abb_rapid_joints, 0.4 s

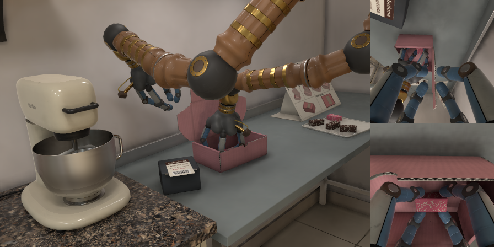R joints -91 43 91 80 -47 -67 -31, 592 133 890, 26 -3 -96, 76 63 19, 50, tips 0 -35 178, 35 -1 178, -2 35 179, -34 1 178. L joints 54 39 -55 87 69 -105 -124, 675 290 1113, -6 -57 -82, 76 50 -41, 32, tips 0 26 179, 25 0 179, 0 -26 179, -25 0 179. Torso joints 605. Base. Camera -217 995 1351, 73 -63 -27, -67 -74 -8
T_ROB_R: MoveAbsJ [-91.1,42.7,91.4,80.1,-46.8,-66.6,-30.9], vmax, fine, tool0;
T_ROB_R: g_MoveTo 50.1;
T_ROB_R: Set_thumb [0.0,-34.7,178.0];
T_ROB_R: Set_index [35.3,-1.4,178.2];
T_ROB_R: Set_middle [-1.9,35.0,178.6];
T_ROB_R: Set_ring [-34.2,0.5,178.4];
T_ROB_L: MoveAbsJ [53.9,39.2,-55.1,86.5,69.4,-105.0,-124.4], vmax, fine, tool0;
T_ROB_L: g_MoveTo 31.8;
T_ROB_L: Set_thumb [0.0,25.8,178.6];
T_ROB_L: Set_index [25.5,0.1,178.5];
T_ROB_L: Set_middle [-0.2,-25.6,178.7];
T_ROB_L: Set_ring [-25.4,0.0,178.7];
Set_torso [605.1];
Set_base [0.0,0.0,0.0];

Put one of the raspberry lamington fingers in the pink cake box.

T_ROB_R: MoveAbsJ [-99.8,37.5,92.4,82.6,-49.4,-54.1,-22.1], vmax, fine, tool0;
T_ROB_R: g_MoveTo 33.0;
T_ROB_R: Set_thumb [0.0,-31.8,177.0];
T_ROB_R: Set_index [30.4,-0.3,176.2];
T_ROB_R: Set_middle [0.3,29.1,176.6];
T_ROB_R: Set_ring [-29.3,0.5,176.4];
T_ROB_L: MoveAbsJ [53.9,39.3,-55.1,86.4,69.4,-105.0,-124.5], vmax, fine, tool0;
T_ROB_L: g_MoveTo 31.6;
T_ROB_L: Set_thumb [0.0,25.9,178.6];
T_ROB_L: Set_index [25.8,0.2,178.7];
T_ROB_L: Set_middle [-0.2,-25.4,179.0];
T_ROB_L: Set_ring [-25.7,0.0,178.9];
